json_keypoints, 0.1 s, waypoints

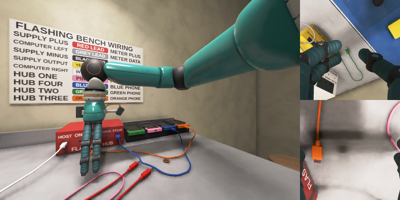R 485 -158 35, 0 0 -100, -92 40 0, 126, tips 0 -75 146, 12 74 147, -12 73 147. L 336 436 235, 19 9 -98, -44 90 0, 24, tips 0 21 146, 12 -20 147, -12 -20 147. Base. Head -45 0. Camera 162 -64 185, 71 -71 0, -71 -71 0
{"right": {"points": [485.7, -158.2, 154.8, 552.6, -186.7, 34.6, 418.4, -128.8, 35.1], "thumb": [0.0, -75.3, 145.7], "index": [11.5, 73.8, 146.8], "middle": [-11.5, 73.4, 146.8]}, "left": {"points": [313.0, 424.6, 351.9, 325.9, 455.2, 234.5, 345.4, 416.1, 234.6], "thumb": [0.0, 21.0, 145.6], "index": [11.5, -19.7, 147.0], "middle": [-11.5, -19.7, 146.9]}, "base": [0.0, 0.0, 0.000], "head": [-0.786, 0.000]}

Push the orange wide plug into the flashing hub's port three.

{"right": {"points": [487.6, -159.1, 146.8, 553.9, -188.3, 26.5, 419.9, -130.0, 27.2], "thumb": [0.0, -75.0, 145.9], "index": [11.5, 73.4, 146.9], "middle": [-11.5, 73.1, 146.9]}, "left": {"points": [313.0, 424.5, 351.9, 326.0, 455.1, 234.5, 345.4, 416.1, 234.6], "thumb": [0.0, 21.3, 145.7], "index": [11.5, -19.2, 146.5], "middle": [-11.5, -19.6, 147.0]}, "base": [0.5, -0.2, 0.000], "head": [-0.780, 0.000]}
